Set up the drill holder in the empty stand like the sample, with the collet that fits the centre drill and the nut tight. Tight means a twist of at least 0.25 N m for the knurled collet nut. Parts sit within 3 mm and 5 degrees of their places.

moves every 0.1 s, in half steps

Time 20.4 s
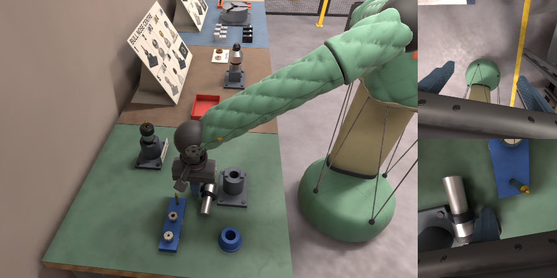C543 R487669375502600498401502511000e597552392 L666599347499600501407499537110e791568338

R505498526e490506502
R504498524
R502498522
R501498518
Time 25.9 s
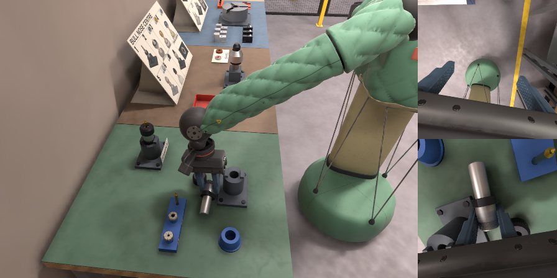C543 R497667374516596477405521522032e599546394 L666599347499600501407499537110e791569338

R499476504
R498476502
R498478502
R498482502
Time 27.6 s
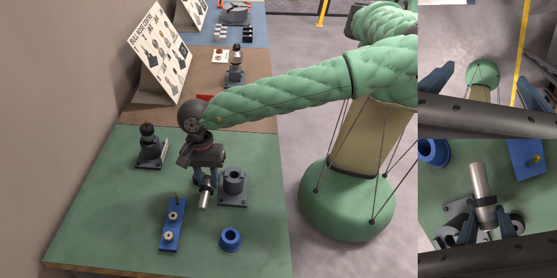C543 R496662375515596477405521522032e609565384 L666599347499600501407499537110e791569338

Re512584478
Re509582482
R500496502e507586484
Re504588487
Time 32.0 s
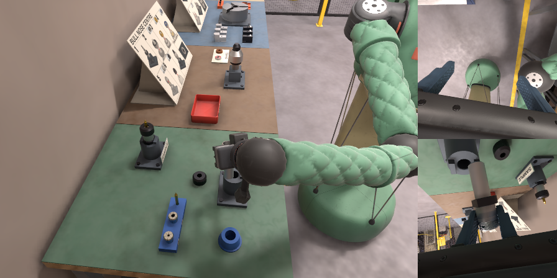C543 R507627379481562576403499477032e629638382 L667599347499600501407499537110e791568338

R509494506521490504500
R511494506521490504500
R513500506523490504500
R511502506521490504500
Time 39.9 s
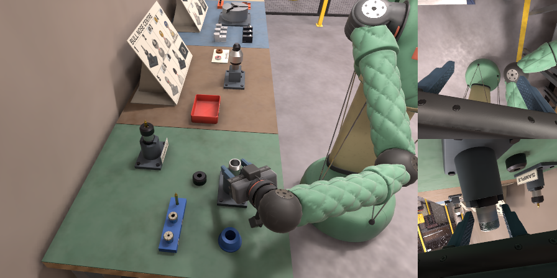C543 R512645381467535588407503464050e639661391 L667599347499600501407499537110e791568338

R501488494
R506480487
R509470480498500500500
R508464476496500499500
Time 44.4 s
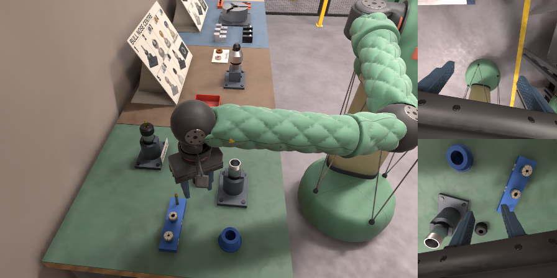C543 R486644356503600500408503460047e609611380 L666599347499600501407499537110e791568338

R444538483
R449540487498500500497
R456540490
R464538492
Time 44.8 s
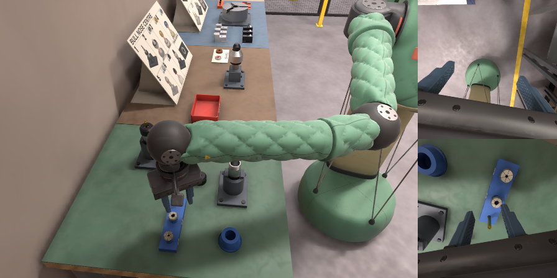C543 R475653353503600500408503460047e598613384 L666599347499600500407499537110e791568338

R475530494
R483522497
R493510497
R498500500
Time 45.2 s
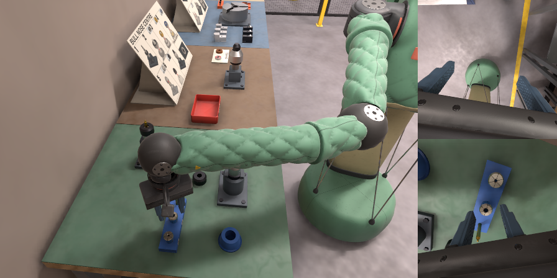C543 R471659351503600499408503460044e593615386 L666599347499600500407499537110e791568338

hold
hold
hold
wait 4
R504494501
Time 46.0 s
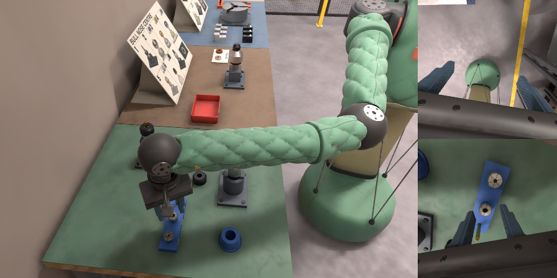C543 R471659351503600499408502460044e593615386 L666599347499600501407499537110e791568338

hold
hold
hold
R500500502
R501504504500500500497
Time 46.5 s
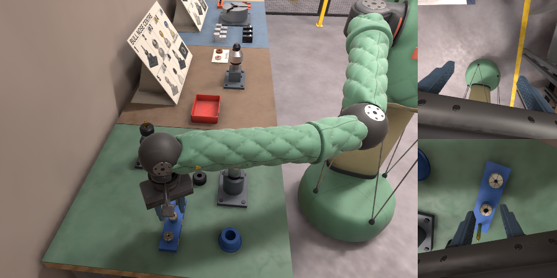C543 R471659351503600499408502460044e593614386 L666599347499600501407499537110e791568338

R503508504
R505510503
R503512504500500500497
R503512504500500500497
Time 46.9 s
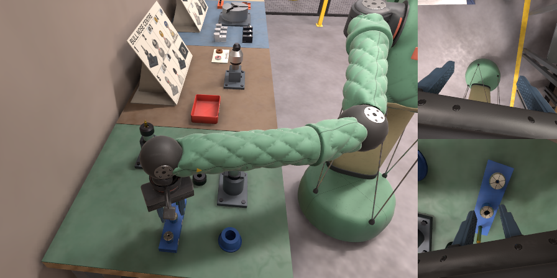C543 R471661351503600499408502460039e594616386 L666599347499600501407499537110e791568338

R503510504
R503506504
hold
hold
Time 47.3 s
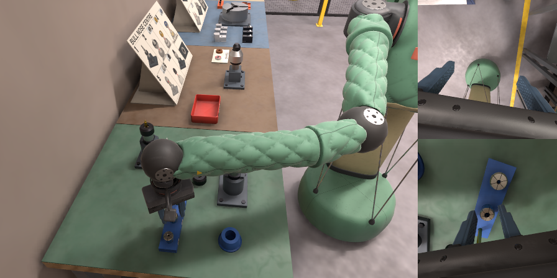C543 R471663352503600499408503460038e594617386 L666599347499600501407499537110e791568338

R500496502500500500462
hold
hold
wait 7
R502494502
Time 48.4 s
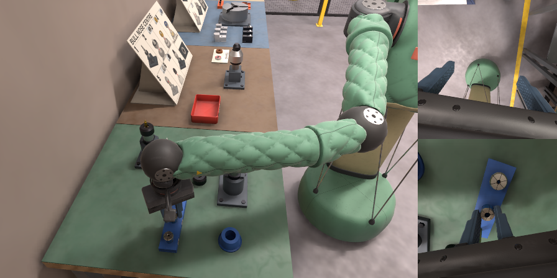C543 R471663351503600499408503460024e594617386 L666599347499600501407499537110e791568338

R502492502
R500486502
R500482502
R503482504
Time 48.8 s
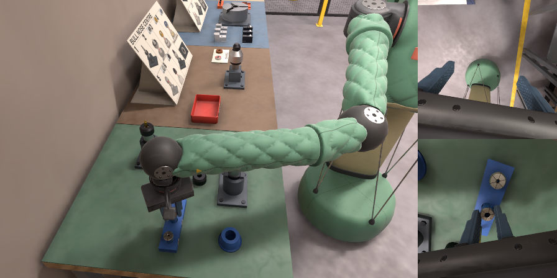C543 R471661351503600499408503460024e594616386 L666599347499600501407499537110e791568338

R503480504
R500480502
R500482502
R502486502
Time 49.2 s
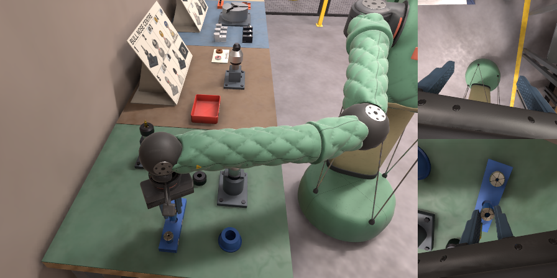C543 R471658352503600499408503460024e594614386 L666599347499600500407499537110e791568338

R502488502
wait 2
R500496502
hold
R503494504
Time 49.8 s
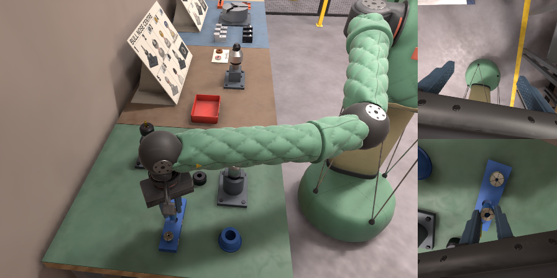C543 R471658351503600499408503460024e594614386 L666599347499600501407499537110e791568338

R503486504
R505478503
R509468506
R514460510
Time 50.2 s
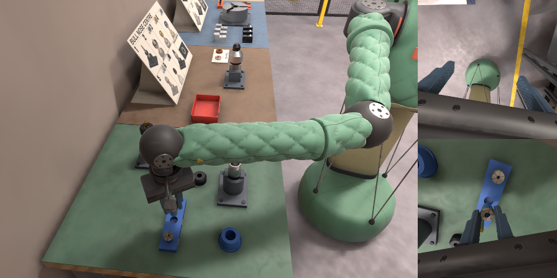C543 R472653352503600499408502460024e595612385 L666599347499600501407499537110e791568338

R521448513
R525444516e509492496
R530444521
R537450524
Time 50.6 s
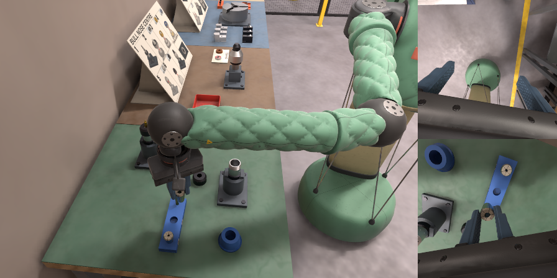C543 R478642356503600499408502460024e600609383 L666599347499600501407499537110e791568338

R539454526
R542458529
R544462531e537492489
R544468533e545472488
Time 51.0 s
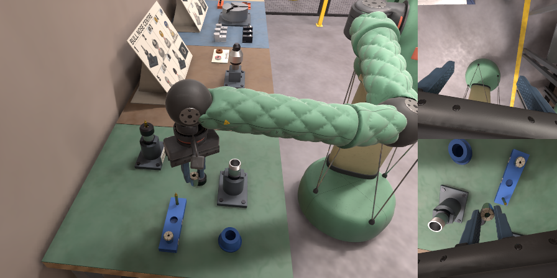C543 R487634362503600499408502460024e609606380 L666599347499600501407499537110e791568338

R549476534502500500500e547478488
R553482535e547498490
R553494535e547514492
R553494535
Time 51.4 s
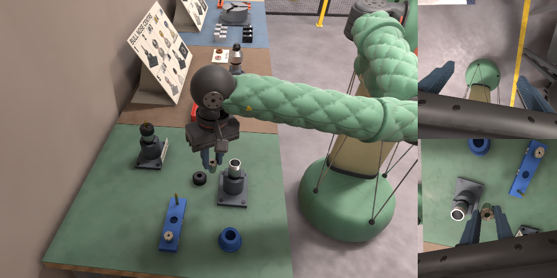C543 R499631369502600499408502460024e622603377 L666599347499600501407499537110e791568338

R553500535
R551502536
R546502532
R539500528
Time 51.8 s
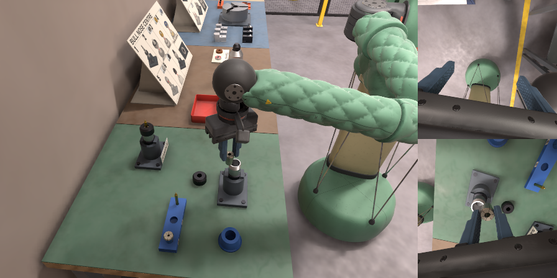C543 R509632375502600500408502460024e632605376 L667599347499600501407499537110e791568338

R528500521
R517500515
R508500509
hold
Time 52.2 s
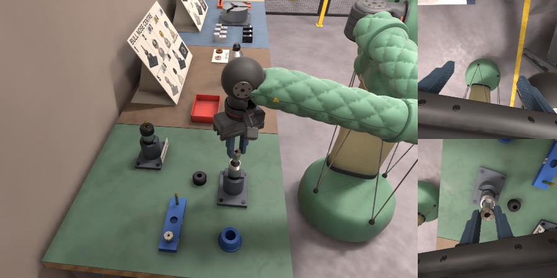C543 R513632378503600500408503460024e636606375 L666599347499600501407499537110e791568338

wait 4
R497498505
hold
hold
hold
R500500502
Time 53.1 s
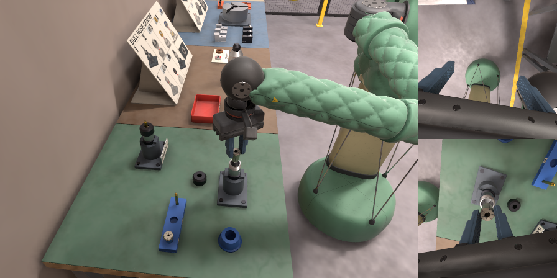C543 R513632378503600500408503460024e636606375 L666599347499600501407499537110e791568338

R500504502
R498510502
R498512502
R498514502
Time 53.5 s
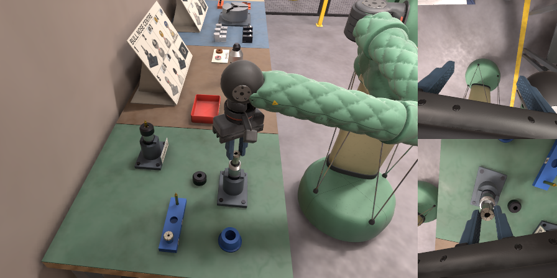C543 R513635378503600500408502460024e637607375 L667599347499600501407499537110e791568338

R499516504
R499516504
R501516504
R500514502
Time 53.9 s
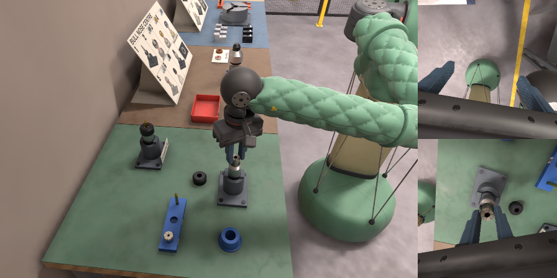C543 R513638378503600500408503460024e637609376 L667599347499600501407499537110e791568338

R498512502
R499508504
R499506504
hold
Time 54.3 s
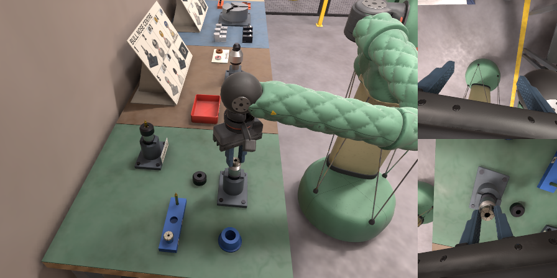C543 R513641378503600500408502460024e637611376 L667599347499600501407499537110e791568338

hold
R498498502500500500515
R498498502500500500510
hold
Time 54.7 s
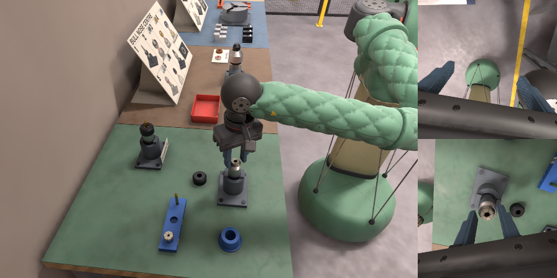C543 R513641378503600500408502460039e637611376 L667599347499600501407499537110e791568338

hold
hold
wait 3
R498488502
R494478503
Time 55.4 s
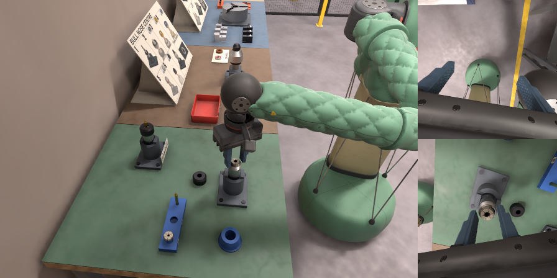C543 R513641378503600500408503460034e637610376 L667599347499600501407499537110e791568338

R484474499
R470478493
R455488488
R442496484
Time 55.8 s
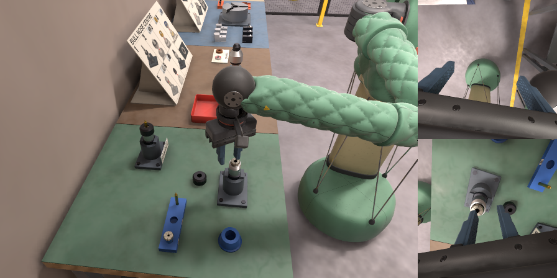C543 R507636376503600500408503460034e631608376 L667599347499600501407499537110e791568338

R438500481
R438500481498500500497
R438502483
R438506483 L501496504
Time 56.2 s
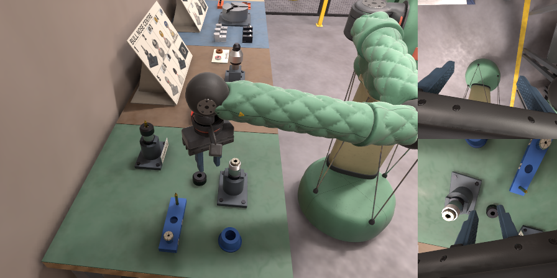C543 R493637371503600500408503460031e618606378 L666599347499600501407499537110e791568338

R444514483
R444524483
R449534485
R455538488
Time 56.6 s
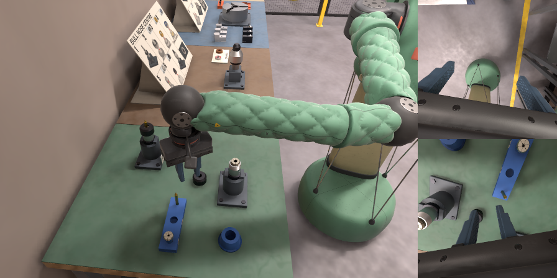C543 R481643367503600500408503460031e606607381 L666599347499600500407499537110e791568338

R462538491
R466536492
R477526494
R483518497
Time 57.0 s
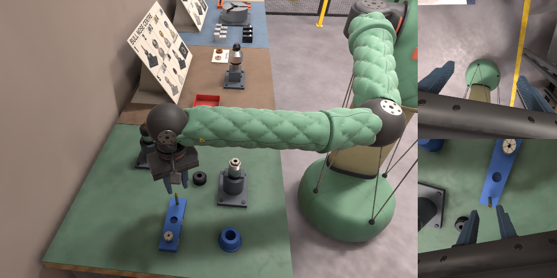C543 R474651364503600500408503460031e599609383 L666599347499600500407499537110e791568338

R494508499
R500500500
hold
hold
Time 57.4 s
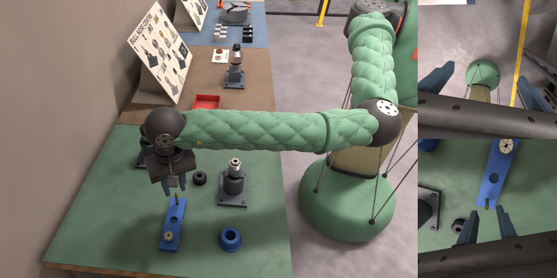C543 R473652364503600500408503460031e598610384 L666599347499600500407499537110e791568338

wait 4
R502496502
hold
hold
hold
R500502502500500500497
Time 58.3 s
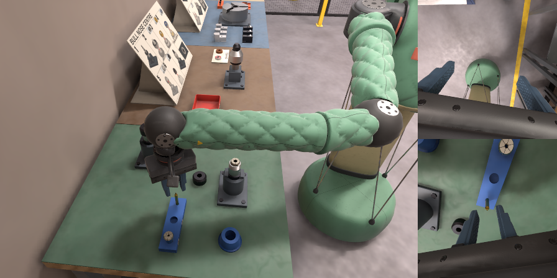C543 R473652364503600500408502460031e599610384 L666599347499600501407499537110e791568338

R502508502500500500495
R502516502
R502520502500500500497
R500524502
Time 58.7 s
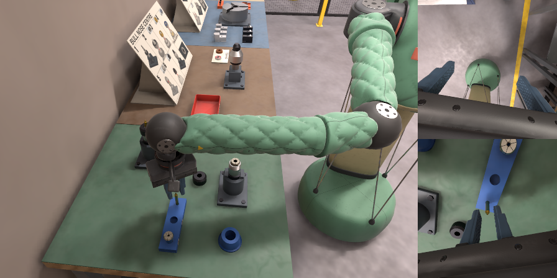C543 R473656364503600500408503460023e599612384 L666599347499600501407499537110e791568338

R500522502
R501518504
R503512504
R502504502
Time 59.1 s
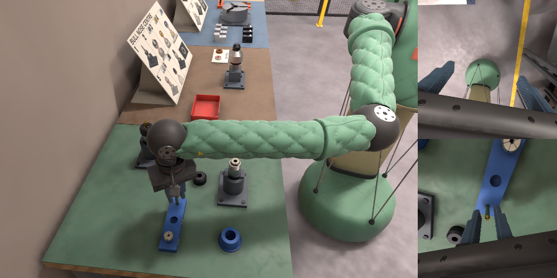C543 R473660364503600500408503460023e599614384 L666599347499600501407499537110e791568338

hold
R500496502500500500477
hold
hold
